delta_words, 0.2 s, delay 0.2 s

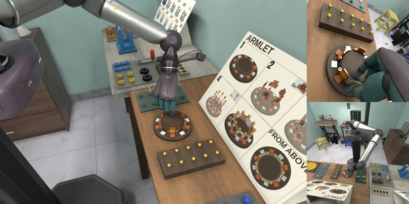R 34 493 533, 2 100 0, -21 0 -98, 8, tips 15 30 125, 16 61 124, 7 44 74, -10 40 66, -21 39 60. Base. Camera 525, -4 64 77, 100 7 0

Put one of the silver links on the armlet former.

R up 18 ccw 1 open 4t500500500i499506501m500500499r500500500l500500500 B500500500
